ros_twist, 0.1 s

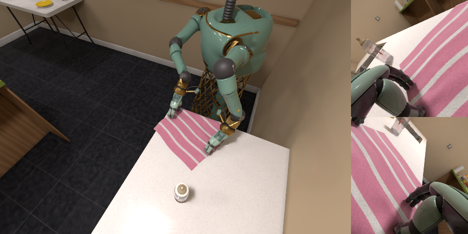R 371 193 14, 3 4 -100, 81 59 5, 43, tips 12 11 104, 18 67 105, 3 67 105. L 278 434 13, 4 2 -100, -91 -42 -5, 43, tips 12 -11 104, 18 -67 105, 4 -67 106. Camera 539 676 714, -19 -54 -82, -94 33 0

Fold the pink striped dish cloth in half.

right_twist: {linear: {x: -0.002, y: -0.003, z: -0.006}, angular: {x: 0.00, y: 0.00, z: 0.00}}
right_gripper: {position: 0.044}
right_thumb: {thumb_x: 0.000, thumb_y: 0.000, thumb_z: 0.000}
right_index: {index_x: 0.000, index_y: 0.000, index_z: 0.000}
right_middle: {middle_x: 0.000, middle_y: 0.000, middle_z: 0.000}
left_twist: {linear: {x: 0.000, y: 0.000, z: 0.000}, angular: {x: 0.00, y: 0.00, z: 0.00}}
left_gripper: {position: 0.043}
left_thumb: {thumb_x: 0.000, thumb_y: 0.000, thumb_z: 0.000}
left_index: {index_x: 0.000, index_y: 0.000, index_z: 0.000}
left_middle: {middle_x: 0.000, middle_y: 0.000, middle_z: 0.000}
